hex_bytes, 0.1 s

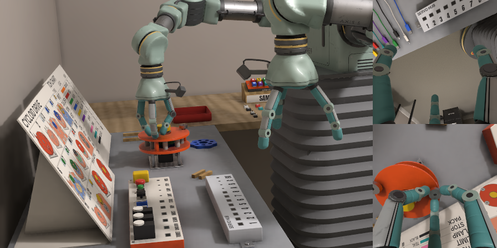R -104 388 1547, 0 100 0, -89 0 -45, 22, tips 0 -19 146, 17 9 146, -16 9 146. L 183 286 1078, 0 100 0, -21 0 98, 142, tips 0 82 147, 71 -41 147, -71 -41 147. Base. Camera 494, -1 23 97, 100 6 0

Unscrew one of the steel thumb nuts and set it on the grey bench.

7F88017FF8037FEABACF9800800800800800800800800800800800800800800800000800800800800800800800800800800800800
